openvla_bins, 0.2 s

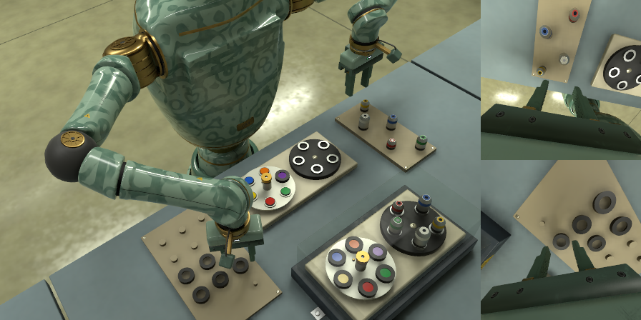R -2 212 975, 9 67 74, -99 14 0, 43. L 312 -197 1193, 8 66 74, -81 48 -34, 47. Camera 1764, -8 -67 -74

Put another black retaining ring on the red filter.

129 135 135 128 128 128 100 128 128 128 128 128 128 110
